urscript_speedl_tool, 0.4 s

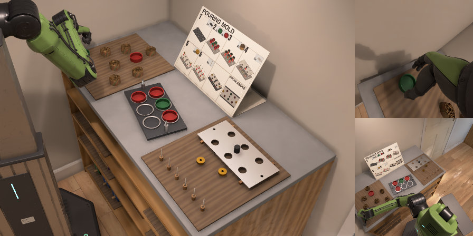R -434 1059 1578, 0 100 0, 42 0 91, 73, tips 15 3 124, 24 91 126, 6 91 125, -10 40 66. Base. Camera 1120, 1 69 72, 100 -1 0

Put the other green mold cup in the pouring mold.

speedl(in_tool([-0.008, -0.001, 0.069, 0.00, 0.00, -0.06]), a=5)
rq_move(60)
set_thumb([0.000, 0.000, 0.000])
set_index([0.000, 0.000, 0.000])
set_middle([0.000, 0.000, 0.000])
set_ring([0.000, 0.000, 0.000])
set_base([0.000, 0.000, 0.000])
